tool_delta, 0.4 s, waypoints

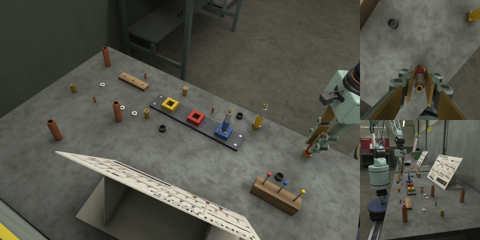R 462 616 449, 0 100 0, 4 0 100, 21. Base. Camera 699, 5 76 65, 100 -6 0

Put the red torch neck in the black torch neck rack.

R500501472500500500479 B500500500
